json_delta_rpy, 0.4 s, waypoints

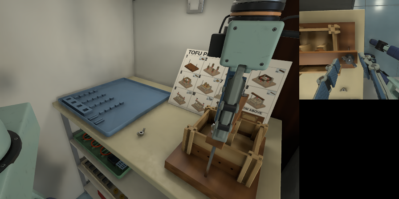R 442 -96 204, 0 0 -100, -82 -57 0, 52. Base. Camera 189 -236 382, 45 77 -46, 87 -50 2

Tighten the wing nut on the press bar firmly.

{"arm": {"position": {"x": -0.8, "y": 0.2, "z": 0.3}, "rotation": {"roll": 0.2, "pitch": -0.3, "yaw": 30.2}, "grip": 0.20}, "base": {"forward": 0.0, "left": 0.1, "turn_left": 0.0}}
